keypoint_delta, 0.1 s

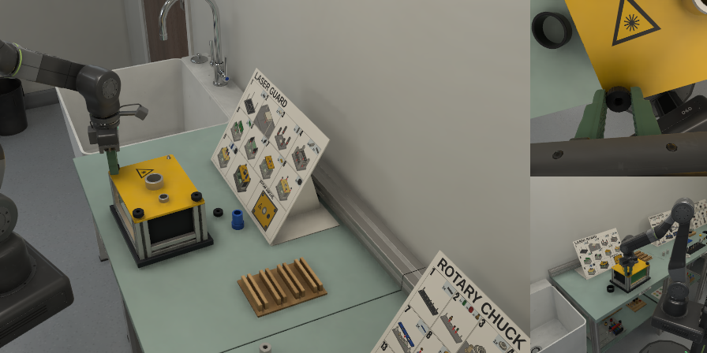R -384 894 1345, 0 100 0, 21 0 -98, 25. Base. Camera 1923, -1 57 82, 100 1 0

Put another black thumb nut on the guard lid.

R500502501515500476486500524 B500500500
